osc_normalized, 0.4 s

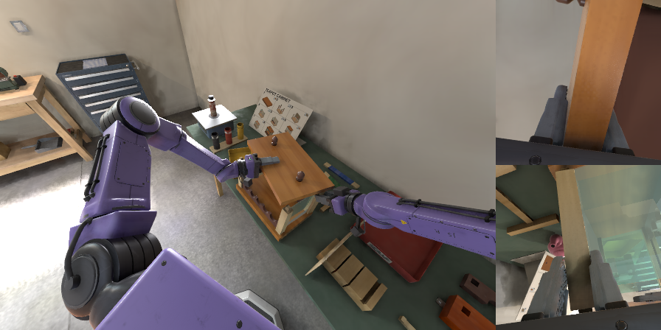R 558 -36 207, 40 58 -71, -82 57 0, 28. L 577 173 263, 66 -75 -1, -1 0 -100, 27. Base. Camera 121 40 748, 59 34 -73, 50 -87 0

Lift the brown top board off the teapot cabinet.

[0.000, 0.000, 0.000, 0.000, 0.000, 0.000, 1.00, -0.011, 0.017, 0.102, -0.002, -0.006, -0.002, 1.00, 0.000, 0.000, 0.000]
